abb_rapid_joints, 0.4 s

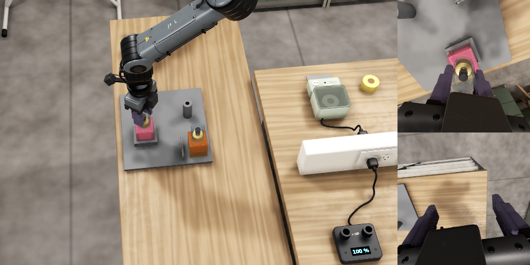R joints 16 -9 -32 81 6 -99 27, 463 17 260, 0 0 -100, 0 -100 0, 94. L joints 39 52 -75 65 -52 -14 -126, 414 443 117, 0 -1 -100, 65 76 -1, 38. Torso joints 772. Base. Camera 491 1451 1474, -13 -56 -82, -98 21 1
T_ROB_R: MoveAbsJ [16.0,-9.2,-32.3,80.7,6.3,-99.2,27.2], vmax, fine, tool0;
T_ROB_R: g_MoveTo 94.0;
T_ROB_L: MoveAbsJ [39.0,51.7,-75.3,64.9,-52.1,-14.3,-126.3], vmax, fine, tool0;
T_ROB_L: g_MoveTo 37.6;
Set_torso [771.5];
Set_base [0.0,0.0,0.0];

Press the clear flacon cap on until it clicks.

T_ROB_R: MoveAbsJ [16.0,-9.2,-32.3,80.8,6.3,-99.2,27.2], vmax, fine, tool0;
T_ROB_L: MoveAbsJ [38.7,50.2,-75.8,62.4,-50.9,-13.7,-127.3], vmax, fine, tool0;
T_ROB_L: g_MoveTo 0.0;
Set_base [-0.1,0.1,0.0];
